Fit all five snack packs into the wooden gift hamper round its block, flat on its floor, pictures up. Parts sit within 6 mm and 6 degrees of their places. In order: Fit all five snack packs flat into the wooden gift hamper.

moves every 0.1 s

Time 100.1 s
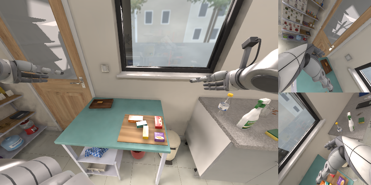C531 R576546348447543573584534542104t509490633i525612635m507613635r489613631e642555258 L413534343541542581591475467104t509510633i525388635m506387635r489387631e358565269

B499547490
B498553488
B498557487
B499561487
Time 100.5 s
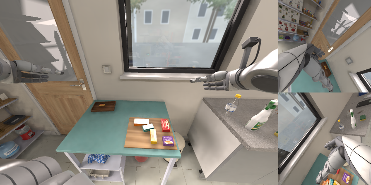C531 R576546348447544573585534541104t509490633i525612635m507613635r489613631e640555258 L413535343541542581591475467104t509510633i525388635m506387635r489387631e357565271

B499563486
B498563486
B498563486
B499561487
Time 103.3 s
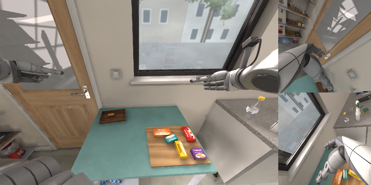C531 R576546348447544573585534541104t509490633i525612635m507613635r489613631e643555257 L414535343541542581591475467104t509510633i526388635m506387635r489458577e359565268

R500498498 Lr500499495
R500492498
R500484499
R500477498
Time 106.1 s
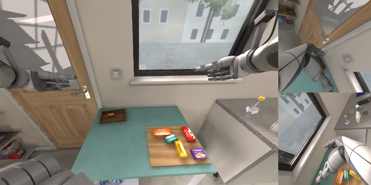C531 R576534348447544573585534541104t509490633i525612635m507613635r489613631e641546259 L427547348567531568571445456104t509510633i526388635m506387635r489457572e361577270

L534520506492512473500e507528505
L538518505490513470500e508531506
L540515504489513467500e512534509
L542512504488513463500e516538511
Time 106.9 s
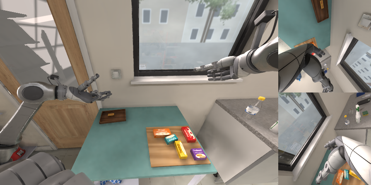C531 R576534348447544573585534541104t509490633i525612635m507613635r489613631e641546259 L462554354584463540469407480104t509510633i526388635m506387635r489457572e374606280

L539499513473512456500e533541520
L540500516470512457500e536539522
L542504520467513459500e539537523
L545509522464513462500e542534523
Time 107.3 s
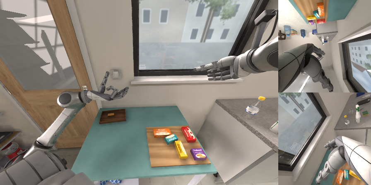C531 R576533347447544573585534541104t509490633i525612635m507613635r489613631e641546259 L478553362558436551420446525104t509510633i526387635m506387635r489457572e388622289

L551515523461514466500e545531523
L558521521458515470500e547527523
L567527519456516474500e548524524
L575532514455516478500e549519524
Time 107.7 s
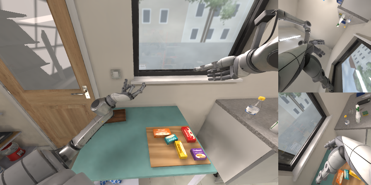C531 R575534347447544573585534541104t509490633i525612635m507613635r489613631e641546258 L502563374545452576418513556104t509510633i526387635m506387635r489457572e408635299

L582537509454516482500e549514524
L588542503452515488500
L593547494452514494500
L594551483452514500500
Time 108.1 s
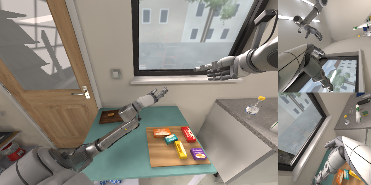C531 R575534347447544573585534541104t509490633i525612635m507613635r489613631e641546258 L534580377555492583436561548104t509510633i526387635m506387635r489457572e431640308

L590553471455513506500e547496526
L581554461460512511500
L571553452465511514500
L558550448470510517500
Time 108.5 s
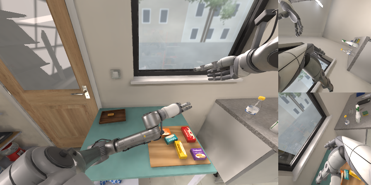C531 R575534347447544573585534541104t509490633i525612635m507613635r489613631e640546258 L575608361565550557434574511104t509510633i526387635m506387635r489457572e450639316

L547547446475509519500
L536543447480508519500
L525538451484507518500e526488515
L517531458488506516500e521487515
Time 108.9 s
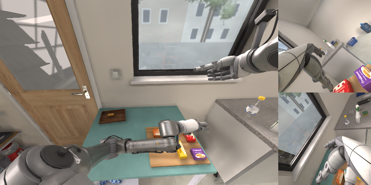C531 R575534347447544573585534541104t509490633i525612635m507613635r489613631e640546259 L592629338553579530417556499104t509510633i526388635m506387635r489457572e463636321

L510525466491505514500e518489511
L506519473493504511500e515492507
L503514480495503508500e511494506
L501507489497501505500e507495504
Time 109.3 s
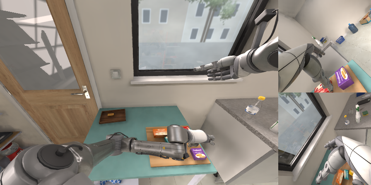C531 R575533347447543573585534541104t509490633i525612635m507613635r489613631e640546259 L595639326540590519409541499104t509510633i526387635m506387635r489457572e470633324

L499502495
hold
hold
hold
hold
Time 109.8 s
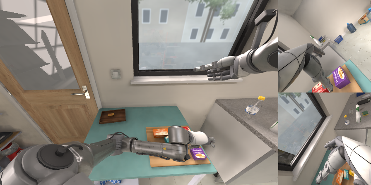C531 R575534347447543573585534541104t509490633i525612635m507613635r489613631e641546258 L595640325538591518408539498104t509510633i526387635m506387635r489457572e470632324

hold
L499498500
hold
L498499499
hold
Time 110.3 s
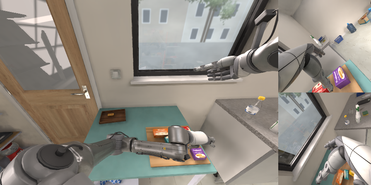C531 R575534347447543573585534541104t509490633i525612635m507613635r489613631e640546258 L595640325538591518408539498104t509510633i526387635m506387635r489457572e470632324

L499499499
L500499500t500497501i500502501m500501500
L504502502499501504500t501493501i500506501m500505500
L510505504497501508500i500505500
L513509505495500511500i500501499m500505500
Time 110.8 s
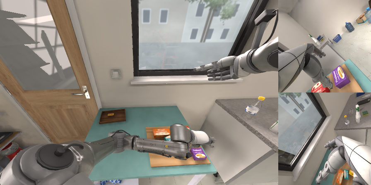C531 R575534347447544573585534541104t509490633i525612635m507613635r489613631e641546259 L597641326533593516406534498094t510504634i526396637m506391635r489457572e474629327

L513512505493500514500
L511513503493500515500
L508514502493500515500t500501500i500492498
L505516502494500514500t500495500i500494498m500503500r500500499
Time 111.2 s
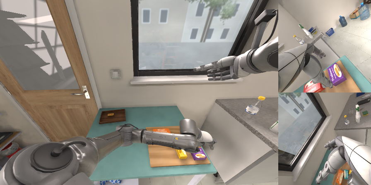C531 R575534347447544573585534541104t509490633i525612635m507613635r489613631e640546258 L601648327512599505401512496093t510503634i525395637m506394635r489457572e485621331

L503516502495500513500t500500499i500493498m500501500
L501514501497500508500i500500499
L500511500t500502500i500503500
L498506500t500501500r500500501
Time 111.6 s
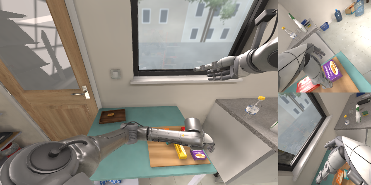C531 R575534347447543573585534541104t509490633i525612635m507613635r489613631e640546258 L602654328499600500400499496093t510503633i525392636m506395635r489457571e490618331

Li500503500
hold
L499500499
hold
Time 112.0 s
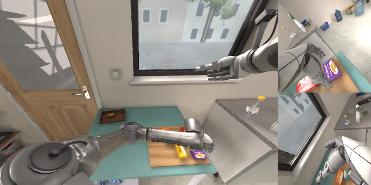C531 R575534347447543573585534541104t509490633i525612635m507613635r489613631e640546258 L602655328500600501400500496092t510503633i525395636m506395635r489457572e490619331

hold
L498503500
L498509500499499500500
L498514500
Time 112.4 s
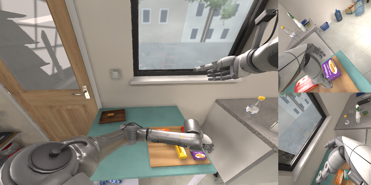C531 R575534347447543573585534541104t509490633i525612635m507613635r489613631e640546258 L601657328500600500400500495092t510503633i525395636m506395635r489457572e489620331

L499515499t500497500i500501500m500502500
L499513499t501493500i500505500m500505500
L499511499t501491500i500508500m500509500
L499507499i500510500m500510500
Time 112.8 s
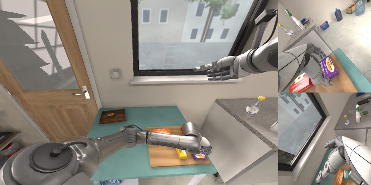C531 R575534347447543573585534541104t509490633i525612635m507613635r489613631e640546258 L601663328499600500400499495080t511497634i525400636m506400635r489457572e489622329

L499503499t501494500i500504500m500505500
Lt501495501i500504500m500505500
L499499500i500501500m500501500
Lt500490500i500504500m500505499r500500498
Lt501483499i500507500m500508499r500500497
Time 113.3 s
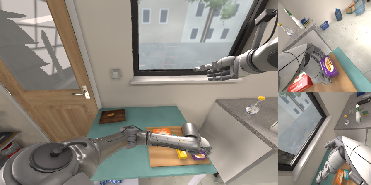C531 R575534347447543573585534541104t509490633i525612635m507613635r489613631e640546258 L601664328500600500400500495071t511493634i525405636m506406635r489457572e489623328

Lt501482499i500508500m500509499r500500497
L499498500t501482499i500509500m500510499r500500497
L499494500t501482499i499510500r500500497
L499490499t501482499m500510499r500500497
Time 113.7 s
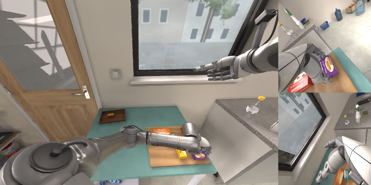C531 R575534347447543573585534541104t509490633i525612635m507613635r489613631e640546258 L601664328500600500400499495068t512491634i526406636m507406635r489457568e489622328

L499484499t501482499i499509500r500500497
L499480499t501482499r500499497
L499479499t501482499r500499497
L498482499t501482499r500499497
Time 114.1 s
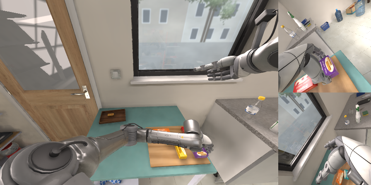C531 R575534347447543573585534541104t509490633i525612635m507613635r489613631e640546258 L602657327500600500400500495068t512491634i525407636m507407635r489456564e490620330

L499488500t501482499
Lt501482499r500499498
Lt501482499
Lt500482499r500498499
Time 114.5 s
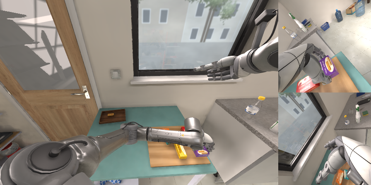C531 R575534347447543573585534541104t509490633i525612635m507613635r489613631e640546258 L602654328500600500400500495068t512491634i525407636m507407635r489454560e490619331

L497499500t500482499
L491496503t500482498
L482493508500499500500t500482498
L471492514500497499500t500482499
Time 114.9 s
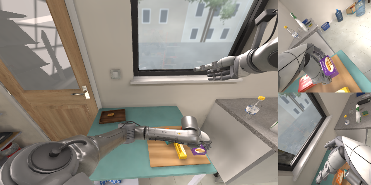C531 R575534347447543573584534541104t509490633i525612635m507613635r489613631e640546258 L596652330500600500400500493068t512491634i525407636m507407635r489453560e486619333

L461492519500495500500t500482499
L455494522500492500500t500483499i500508500m500509499
L453494523500490500500t500483499
L452497523500488501500t500483499
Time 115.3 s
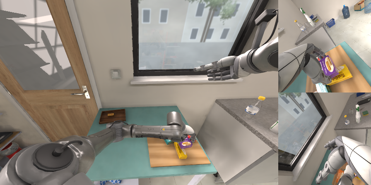C531 R575534347447543573584534541104t509490633i525612635m507613635r489613631e641546258 L580650338501600500401501483068t512491634i526407636m507407635r489453560e469621336

L452499523500486501500t500483499i499507500
L452501524500485501500t500483499e458502500
L451501525500486501500t500483499
L451500525501486501500t500483499
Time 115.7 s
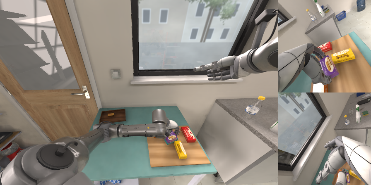C531 R575534347447543573584534541104t509490633i525612635m507613635r489613631e641546258 L557650350500600500408500461068t512491634i526407636m507407635r489453560e451623335

L451499524501486501500t500483499
L452499523500486501500t500483499
L453499524500486501500t500483499
L454500524501485501500t500483499
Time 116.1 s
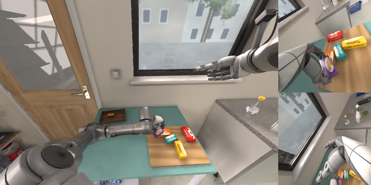C531 R575534347447543573585534541104t509490633i525612635m507613635r489613631e641546258 L536650361500600501419500442068t512491634i526407636m507407635r489453560e433622332

L454499524501485501500t500483499
L454499524500486501500t501483499
L453500523500486501500t501483499
L453499522501486501500t501483499
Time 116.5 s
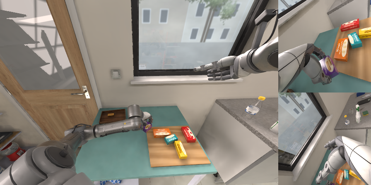C531 R575534347447544573585534541104t509490633i525612635m507613635r489613631e641546258 L516650371499600501433500426068t512491634i526407636m507407635r489453560e419620327

L453498522501486501500t501483499
L453499523501486501500t501483499
L452500523501486501500t501483499
L452500522500486501500t501483499
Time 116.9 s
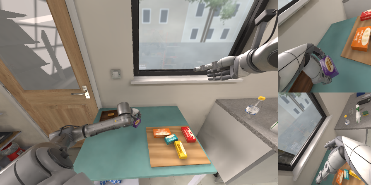C531 R575534347447544573585534541104t509490633i525612635m507613635r489613631e641546258 L498650380499600501448500415068t512491634i526407636m507407635r489453560e406616321

L453499521500486501500t501483499e478488491
L453499522501485501500t501483499e480489492
L452499522501485501500t501483499m499508499
L452499522500486501500t501483499
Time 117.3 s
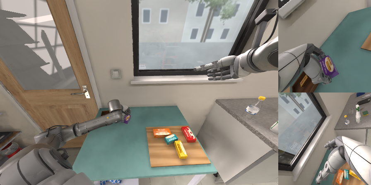C531 R575533347447544573585534541104t509490633i525612635m507613635r489613631e641546258 L475649392498600501470500405068t512491634i526407636m507407635r489453560e397611316

L453498522500486501500t501483499
L453498523501486502500t501483499
L454499524501486502500t501483499
L454499524501486501500t501483499i500508500
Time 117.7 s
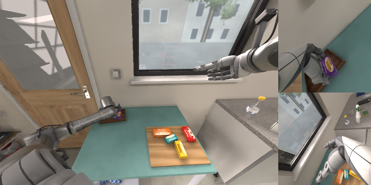C531 R575533347447544573585534541104t509490633i525612635m507613635r489613631e641546258 L454649402497600500490500400068t512491634i525407636m506407635r489453560e391608313

L455499523501486501500t501483499
L455499523500486501500t501483499
L454499524500487501500t500483499e498492504
L455501523501490501500t500483499e498492504
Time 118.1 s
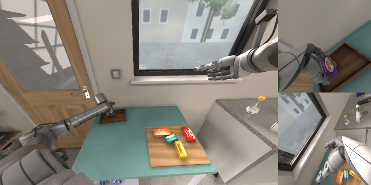C531 R576533347447544573585534541104t509490633i525612635m507613635r489613631e641546258 L434650413497600499510499401068t512491634i526407636m506407635r489453560e389605313

L458503521501493501500t500483499e499494504
L466507516501495501500t500483499i499508500
L475510510t500483499
L486511504t500483499
